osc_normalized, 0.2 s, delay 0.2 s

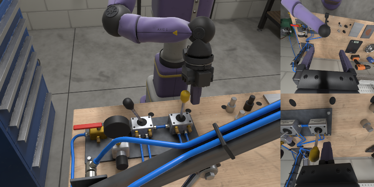R 407 -59 999, 31 0 -95, -8 100 -3, 0. L 359 -44 1326, 0 0 -100, 0 100 0, 68. Camera 826 -272 1445, -71 11 -69, 14 99 1

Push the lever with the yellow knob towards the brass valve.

[0.004, 0.000, 0.000, 0.000, 0.000, 0.000, 1.00, 0.000, 0.000, 0.000, 0.000, 0.000, 0.000, -1.00]
